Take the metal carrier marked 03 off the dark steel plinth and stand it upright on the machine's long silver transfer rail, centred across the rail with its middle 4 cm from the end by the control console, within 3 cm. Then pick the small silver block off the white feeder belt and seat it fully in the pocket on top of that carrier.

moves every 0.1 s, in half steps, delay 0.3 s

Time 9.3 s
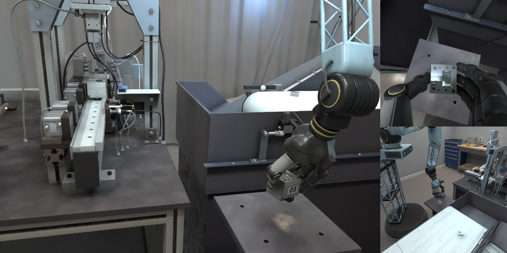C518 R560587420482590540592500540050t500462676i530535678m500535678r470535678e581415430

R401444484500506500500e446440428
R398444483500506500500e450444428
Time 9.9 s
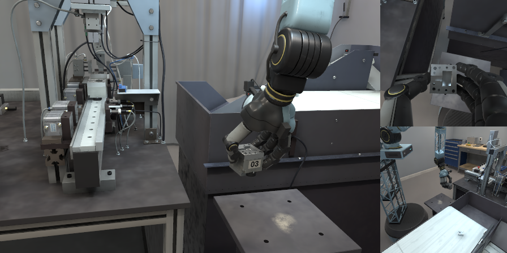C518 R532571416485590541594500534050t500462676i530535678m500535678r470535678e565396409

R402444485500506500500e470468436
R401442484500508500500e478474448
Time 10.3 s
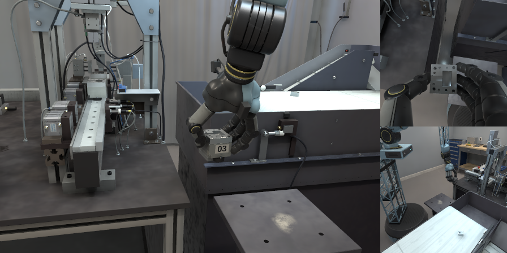C518 R512560413487590542596500529050t500462676i530535678m500535678r470535678e557388394

R399450485500506500500
R398454483
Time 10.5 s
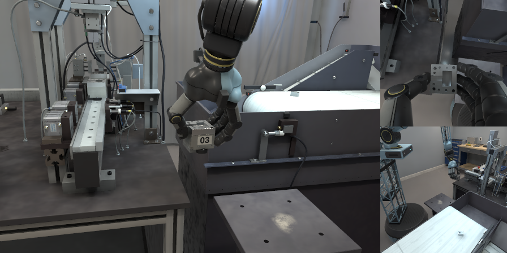C518 R499553411489590542597500525050t500462676i530535678m500535678r470535678e555386389

R394462484501504502500
R393468482501504502500e472532494
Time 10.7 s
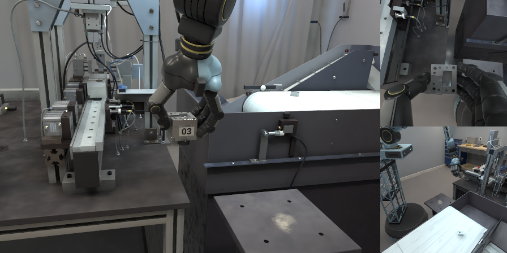C518 R492550409490590542597500524050t500462676i530535678m500535678r470535678e553385386

R391476483
R393484482
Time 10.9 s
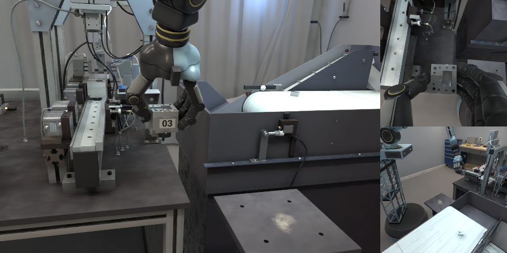C518 R481545408491590542597499522050t500462676i530535678m500535678r470535678e551387384

R399490485
R411496484
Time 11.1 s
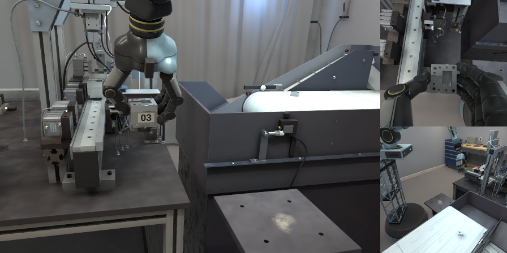C518 R470543406491590543598499521050t500462676i530535678m500535678r470535678e548391384

R431500490
R450502492499500503500
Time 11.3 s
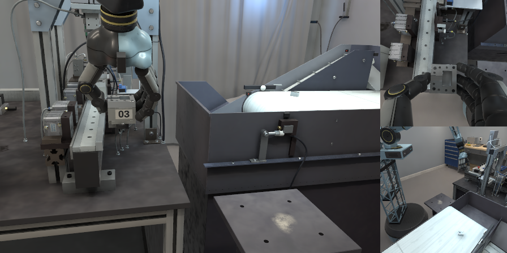C518 R459542404492590543598499521050t500462676i530535678m500535678r470535678e544396383

R472500497
R491498497
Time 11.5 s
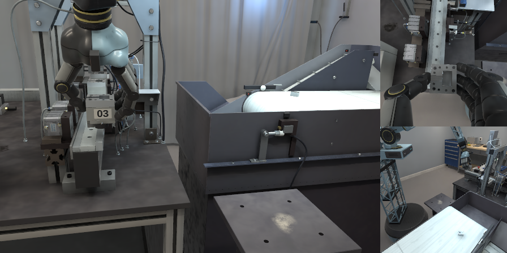C518 R449542403492590543598499520050t500462676i530535678m500535678r470535678e540401382

hold
hold
